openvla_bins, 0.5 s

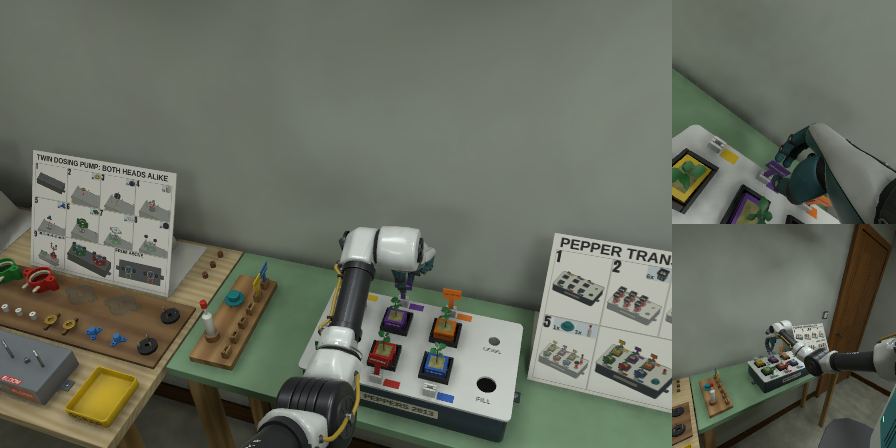R 141 119 1191, 7 75 66, 31 -64 70, 16, tips 15 31 124, 23 62 125, 6 63 126, -10 41 63, -22 40 55. Base. Camera 997, -6 -78 -63

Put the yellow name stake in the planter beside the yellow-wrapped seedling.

102 112 113 128 109 114 44 128 128 128 128 128 128 128 128 128 128 127 130 128 127 130 128 128 128
